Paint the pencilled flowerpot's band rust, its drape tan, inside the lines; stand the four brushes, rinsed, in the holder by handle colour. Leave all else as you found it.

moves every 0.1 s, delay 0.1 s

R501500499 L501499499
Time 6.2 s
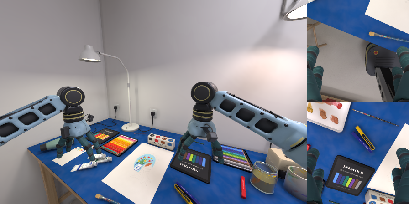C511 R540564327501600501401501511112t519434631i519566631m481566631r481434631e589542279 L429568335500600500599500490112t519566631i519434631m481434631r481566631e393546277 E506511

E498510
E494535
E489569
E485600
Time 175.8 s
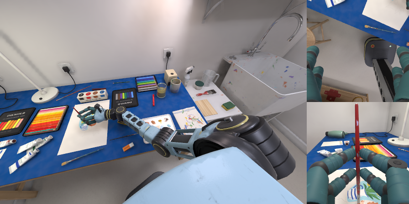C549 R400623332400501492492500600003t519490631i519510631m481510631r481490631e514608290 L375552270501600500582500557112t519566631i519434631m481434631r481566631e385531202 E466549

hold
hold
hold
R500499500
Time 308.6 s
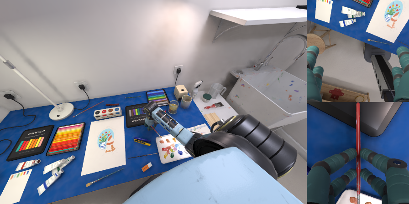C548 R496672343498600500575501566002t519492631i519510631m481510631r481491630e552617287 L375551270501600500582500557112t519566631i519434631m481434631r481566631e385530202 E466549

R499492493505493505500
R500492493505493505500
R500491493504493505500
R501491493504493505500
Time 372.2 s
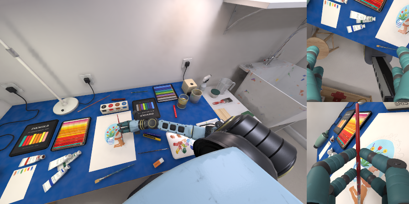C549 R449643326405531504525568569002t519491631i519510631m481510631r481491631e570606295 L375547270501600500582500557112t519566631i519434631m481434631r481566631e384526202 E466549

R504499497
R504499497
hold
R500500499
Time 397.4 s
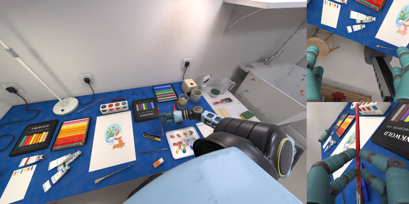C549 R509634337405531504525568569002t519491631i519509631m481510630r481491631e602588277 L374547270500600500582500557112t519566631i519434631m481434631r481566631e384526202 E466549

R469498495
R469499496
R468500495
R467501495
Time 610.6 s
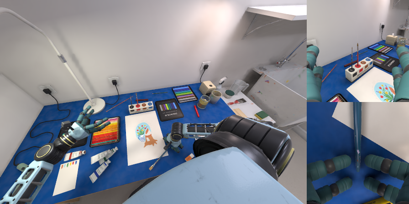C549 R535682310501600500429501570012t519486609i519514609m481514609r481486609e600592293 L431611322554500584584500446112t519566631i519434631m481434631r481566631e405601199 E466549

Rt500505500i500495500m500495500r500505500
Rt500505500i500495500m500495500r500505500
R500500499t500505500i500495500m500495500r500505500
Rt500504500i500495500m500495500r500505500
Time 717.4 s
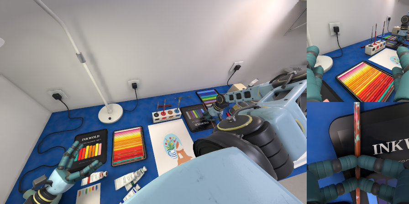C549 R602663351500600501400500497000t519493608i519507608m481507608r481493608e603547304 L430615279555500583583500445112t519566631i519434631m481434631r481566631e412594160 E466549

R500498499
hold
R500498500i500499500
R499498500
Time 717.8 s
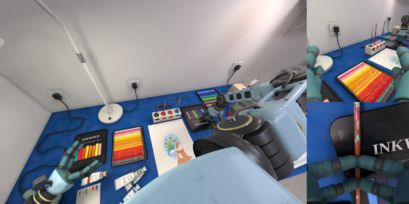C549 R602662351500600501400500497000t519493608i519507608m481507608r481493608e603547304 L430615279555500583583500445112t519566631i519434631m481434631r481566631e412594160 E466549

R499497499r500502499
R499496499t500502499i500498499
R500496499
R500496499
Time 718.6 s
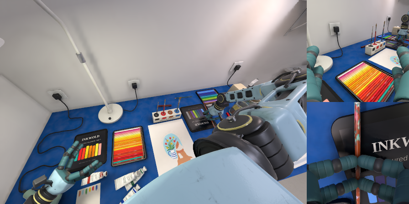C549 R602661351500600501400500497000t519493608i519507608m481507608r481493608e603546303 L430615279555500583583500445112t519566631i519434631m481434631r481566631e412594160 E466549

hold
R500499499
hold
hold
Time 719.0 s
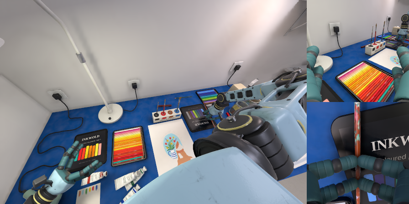C549 R602660351500600501400500497000t519493608i519507608m481507608r481493608e603546303 L430615279555500583583500445112t519566631i519434631m481434631r481566631e412594160 E466549

R500499498
R500499497500499499500
R501499496500498499500
R501499495500497499500
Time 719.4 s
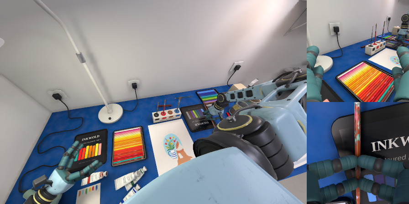C549 R602660350501600501400501497000t519493608i519507608m481507608r481493608e603545303 L430615279555500583583500445112t519566631i519434631m481434631r481566631e412594160 E466549

R502499493500496500500
R502499491500495500500
R503499491500494500500
R503499491500494500500
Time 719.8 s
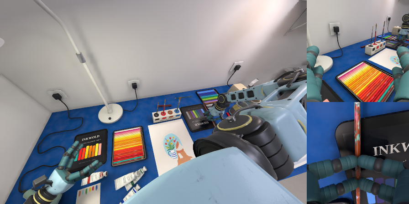C549 R603660348501600501400501492000t519493608i519507608m481507608r481493608e604544302 L430615279555500583583500445112t519566631i519434631m481434631r481566631e412594160 E466549

R503499491500495500500
R502499490500495500500
R502499490500495500500
R502499491500494500500
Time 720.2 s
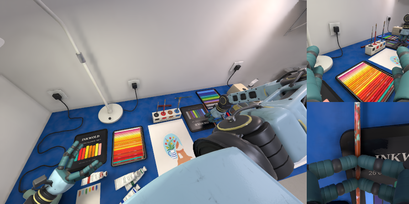C549 R604660345501600501401501486000t519493608i519507608m481507608r481493608e604543301 L430615279555500583583500445112t519566631i519434631m481434631r481566631e412594160 E466549

R502498491500494500500
R501498491500494500500
R501498490499495500500
R501499491499495500500
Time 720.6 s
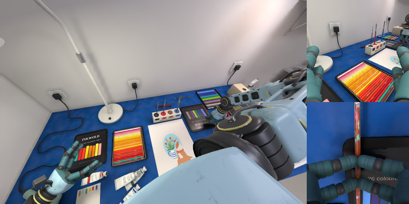C549 R604660343501600501402501479000t519493608i519507608m481507608r481493608e604541300 L430615279555500583583500445112t519566631i519434631m481434631r481566631e412594160 E466549

R502499491500495500500
R503500491500494500500
R504500491500494500500
R504500492500494500500
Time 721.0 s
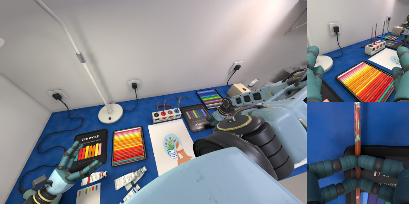C549 R605660340501600501404501473000t519493608i519507608m481507608r481493608e605540299 L430615279555500583583500445112t519566631i519434631m481434631r481566631e412594160 E466549

R503500492500495500500
R502500491500495500500
R501499491500495500500
R502499490500494500500
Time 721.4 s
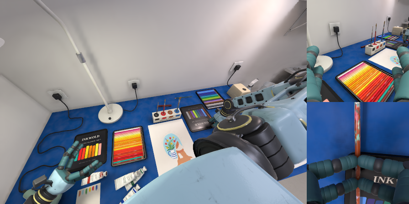C549 R606660337501600501406501467000t519493608i519507608m481507608r481493608e605539298 L430615279555500583583500445112t519566631i519434631m481434631r481566631e412594160 E466549

R502498491500494500500
R503499491500494500500
R502499491500494500500
R502499490499494500500
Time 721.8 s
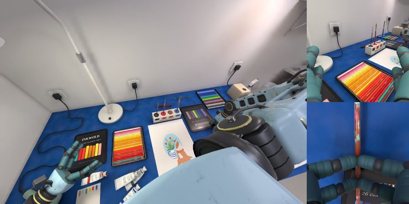C549 R607660335501600501408501460000t519493608i519507608m481507608r481493608e605538297 L430615279555500583583500445112t519566631i519434631m481434631r481566631e412594160 E466549

R502499491499493500500
R502500491499493500500
R502500492500493500500
R503500492500493499500
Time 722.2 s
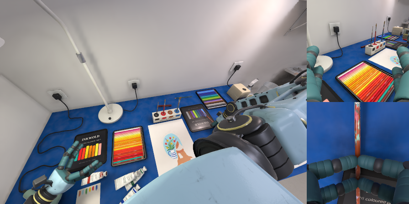C549 R608660332500600500412500453000t519493608i519507608m481507608r481493608e605537296 L430615279555500583583500445112t519566631i519434631m481434631r481566631e412594160 E466549

R503500492500493499500
R502500491499493499500
R502500491499493500500
R503500491499494500500
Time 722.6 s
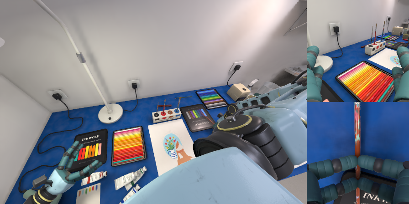C549 R609660329501600500416501446000t519493608i519507608m481507608r481493608e605537296 L430615279555500583583500445112t519566631i519434631m481434631r481566631e412594160 E466549

R503501491500494500500
R503501491500495500500
R503501491500496500500
R503501491500497500500
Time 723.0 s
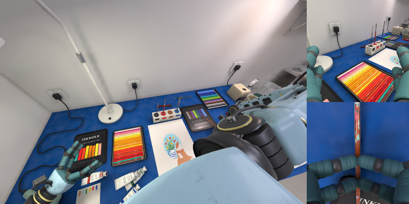C549 R610660326501600500420501441000t519493608i519507608m481507608r481493608e606536295 L430615279555500583583500445112t519566631i519434631m481434631r481566631e412594160 E466549

R503501492500497500500
R503501493
R503502494
R502503495
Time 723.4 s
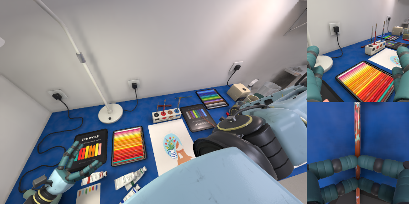C549 R611661324501600499422501438000t519493608i519507608m481507608r481493608e606536294 L430615279555500583583500445112t519566631i519434631m481434631r481566631e412594160 E466549

R501504497t500501500i500497498m500499500
R501503498
hold
hold
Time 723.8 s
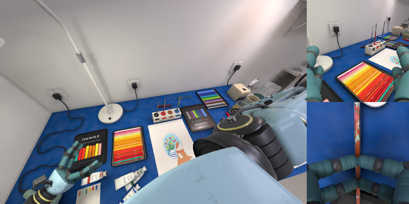C549 R612662323501600500422501438000t519493609i519507608m481507608r481493608e606537295 L430615279555500583583500445112t519566631i519434631m481434631r481566631e412594160 E466549

hold
Ri500499499
Rt500500499i500501500m500500499r500500499
Rt500498500i500502500m500502500r500498500
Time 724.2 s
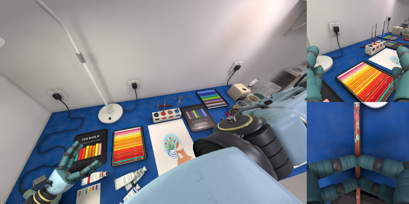C549 R612662323501600500422501438000t519493609i519507608m481507608r481493608e606537295 L430615279555500583583500445112t519566631i519434631m481434631r481566631e412594160 E466549

Rt500495500i500504500m500505500r500495500
Rt500490501i500510501m500510501r500490501
Rr500491501
Rt500494500m500507500
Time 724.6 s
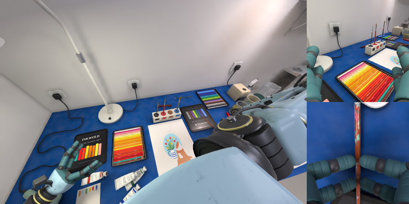C549 R612662323501600499422501438011t519486609i519513609m481513609r481487609e606537295 L430615279555500583583500445112t519566631i519434631m481434631r481566631e412594160 E466549

hold
Rt500499500m500502500
Ri500501500r500499500
hold
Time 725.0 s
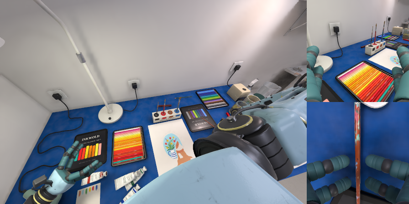C549 R612662323501600499422501438019t519482609i519517609m481518609r481483609e606537295 L430615279555500583583500445112t519566631i519434631m481434631r481566631e412594160 E466549

hold
hold
hold
hold
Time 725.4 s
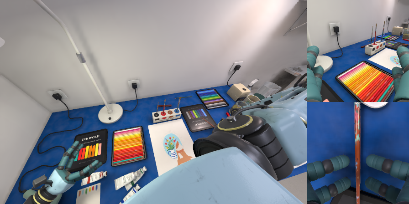C549 R612662323501600499422501438020t519482609i519518609m481518609r481482609e606537295 L430615279555500583583500445112t519566631i519434631m481434631r481566631e412594160 E466549

R499497500
R500495500
R500492500
R500490500
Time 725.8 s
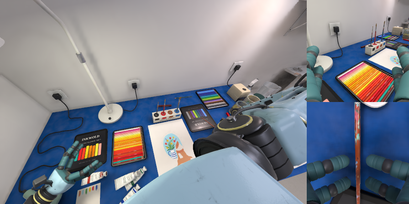C549 R612662323501600499422501438020t519482609i519518609m481518609r481482609e606536294 L430615279555500583583500445112t519566631i519434631m481434631r481566631e412594160 E466549

R499487499
R499485499
R499485499
R500488500
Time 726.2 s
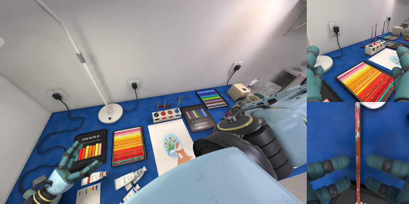C549 R612657323501600500422501438020t519482609i519518609m481518609r481482609e606533292 L430615279555500583583500445112t519566631i519434631m481434631r481566631e412594160 E466549

R500492500
hold
hold
hold
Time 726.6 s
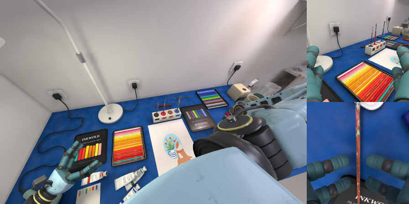C549 R612655323501600500422501438020t519482609i519518609m481518609r481482609e606531291 L430615279555500583583500445112t519566631i519434631m481434631r481566631e412594160 E466549

R500499499
Rt500495507i500505507m500505507r500495507
Rt500481518i500520518m500520518r500480518
Rt500465522i500537522m500537522r500463522
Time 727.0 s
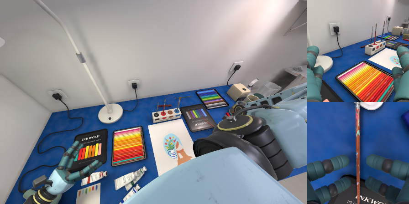C549 R612655323501600499422501438025t519479613i519521613m481521613r481479613e606531291 L430615279555500583583500445112t519566631i519434631m481434631r481566631e412594160 E466549

Rt500460514i500538515m500538516r500462515
Rt500473504i500531505m500531505r500469505
Rm500517500r500483500
Rt500495499
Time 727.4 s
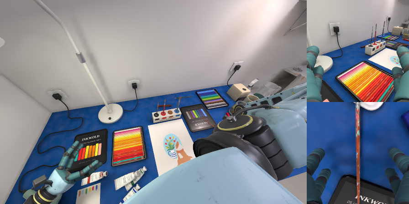C549 R612655323501600499422501438108t519438632i519561632m481561632r481439631e606531291 L430615279555500583583500445112t519566631i519434631m481434631r481566631e412594160 E466549

hold
Rt500504500i500494500m500494500r500506500
Rt500512500i500488500m500488500r500512500
R499500500t500512500i500488500m500488500r500512500
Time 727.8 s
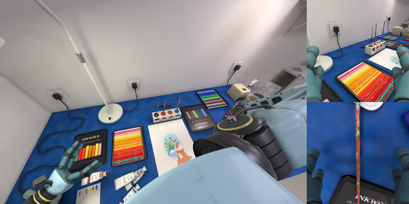C549 R612655323501600499422501438109t519438631i519563631m481563631r481437631e606531291 L430615279555500583583500445112t519566631i519434631m481434631r481566631e412594160 E466549

Rt500511500i500489500m500489500r500511500
R499501500t500511500i500489500m500489500r500511500
R499501499t500512500i500489500m500489500r500511500
R498502499t500511500i500489500m500489500r500511500
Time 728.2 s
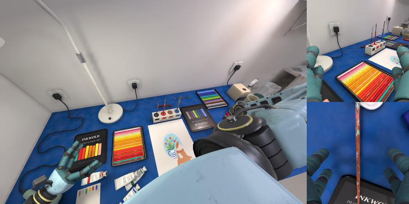C549 R612655323501600499422501438079t519453631i519549631m481549631r481451631e606531291 L430615279555500583583500445112t519566631i519434631m481434631r481566631e412594160 E466549

R498503500t500511500i500489500m500489500r500511500
R498504501t500512500i500489500m500489500r500511500
R498505501t500512500i500489500m500489500r500511500
R498505501t500512500i500488500m500488500r500512500
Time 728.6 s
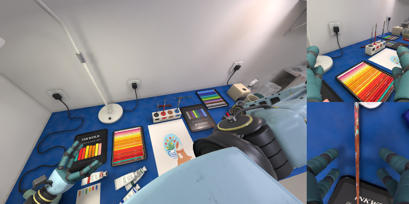C549 R611656324501600499422501438052t519468631i519536631m481536632r481464632e606533292 L430615279555500583583500445112t519566631i519434631m481434631r481566631e412594160 E466549

R498505501t500513500i500488500m500488500r500512500
R498504501t500511500i500487500m500487500r500513500
Rt500506500i500488500m500488500r500512500
Rt500504500i500494500m500494500r500506500
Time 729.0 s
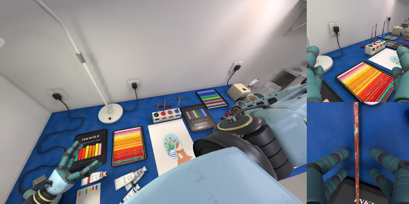C549 R610658324501600499422501438024t519482631i519522632m481522632r481478632e606534293 L430615279555500583583500445112t519566631i519434631m481434631r481566631e412594160 E466549

Rt500502499i500498499m500497499r500503499
Rt500501500i500497500m500497500r500502500
Rm500498500r500502500
Ri500498500m500498500
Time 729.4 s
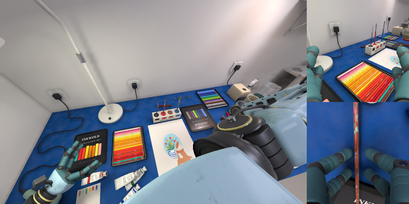C549 R610658324501600499422501438016t519484631i519517631m481517631r481483631e606534293 L430615279555500583583500445112t519566631i519434631m481434631r481566631e412594160 E466549

hold
hold
R501500500
R502500500
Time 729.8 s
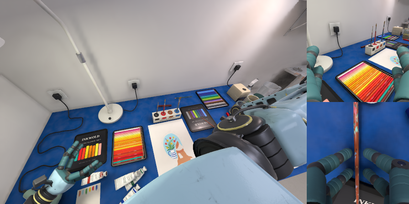C549 R610658324501600499422501438015t519484631i519516631m481516631r481484631e606534293 L430615279555500583583500445112t519566631i519434631m481434631r481566631e412594160 E466549

hold
hold
hold
Rt500506500i500495500m500494500r500506500
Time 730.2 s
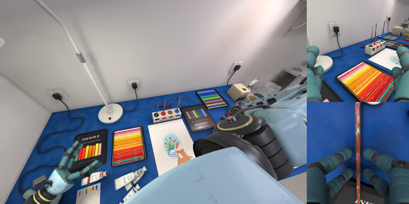C549 R611658324501600499422501438015t519484631i519516631m481516631r481484631e606534293 L430615279555500583583500445112t519566631i519434631m481434631r481566631e412594160 E466549

hold
Rt500506500i500495500m500494500r500506500
Rt500506500i500495500m500494500r500506500
Rt500504500i500495500m500497500r500506500
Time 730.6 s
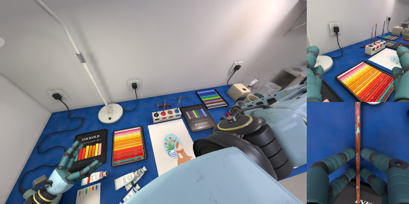C549 R611658324501600499422501438005t519490632i519511631m481510632r481490632e606534293 L430615279555500583583500445112t519566631i519434631m481434631r481566631e412594160 E466549

Rt500503498i500495498m500495498r500505498
Rt500504497i500493496m500492496r500506496
hold
Ri500494497m500493497
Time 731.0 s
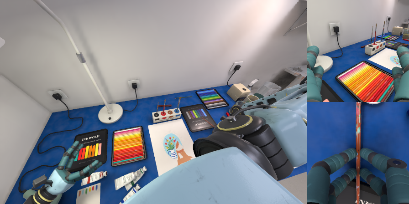C549 R611658324501600499422501438003t519491631i519510631m481509632r481491631e606534293 L430615279555500583583500445112t519566631i519434631m481434631r481566631e412594160 E466549

Rm500494498
hold
hold
hold
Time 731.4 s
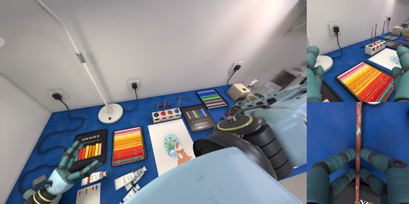C549 R611658324501600499422501438003t519491631i519510631m481509632r481490631e606534293 L430615279555500583583500445112t519566631i519434631m481434631r481566631e412594160 E466549

hold
hold
hold
hold
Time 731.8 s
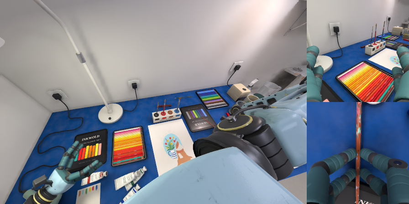C549 R611658324501600499422501438003t519491631i519510631m481509632r481490631e606534293 L430615279555500583583500445112t519566631i519434631m481434631r481566631e412594160 E466549

hold
R500498500
R500497500
R500495500
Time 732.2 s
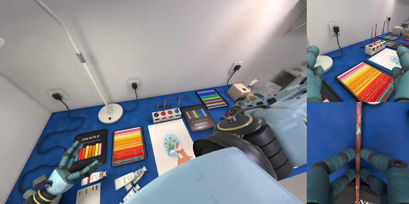C549 R611658324501600499422501438003t519491631i519510631m481509632r481490631e606534293 L430615279555500583583500445112t519566631i519434631m481434631r481566631e412594160 E466549

R499495500
R499494499
R500493499
R500491499
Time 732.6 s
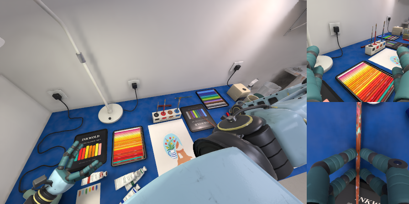C549 R611657324501600500422501438003t519491631i519510631m481509632r481490631e606533292 L430615279555500583583500445112t519566631i519434631m481434631r481566631e412594160 E466549

R500490499
R499489499
R499488499
R499488499t500503499m500493497r500506498
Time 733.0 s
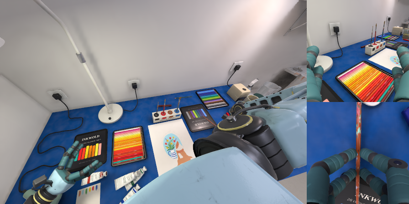C549 R611653324501600499422501438003t519491631i519510631m481509632r481490631e606530290 L430615279555500583583500445112t519566631i519434631m481434631r481566631e412594160 E466549

R499488500
R499490500
R500491500
R500493500
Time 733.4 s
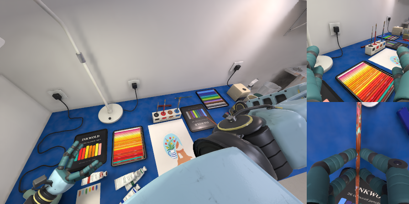C549 R611650324501600499422501438003t519491631i519510631m481509631r481490631e606528288 L430615279555500583583500445112t519566631i519434631m481434631r481566631e412594160 E466549

hold
R499497499
hold
hold
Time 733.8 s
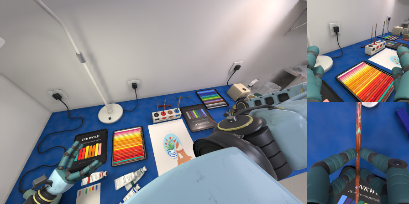C549 R611648324501600500422501438003t519491631i519510631m481509631r481490631e606527288 L430615279555500583583500445112t519566631i519434631m481434631r481566631e412594160 E466549

hold
hold
R499499500
R498499501 B499499500
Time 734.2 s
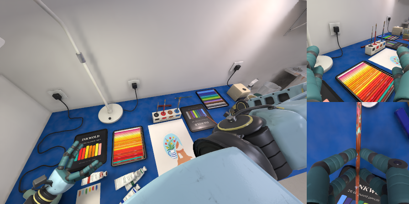C549 R611648324501600499422501438003t519491631i519510631m481509631r481490631e606527288 L430615279555500583583500445112t519566631i519434631m481434631r481566631e412594160 E466549

R497499501 B497499500
R497500502 B496499500
R496500502 B495498500
R494500503 B494497500
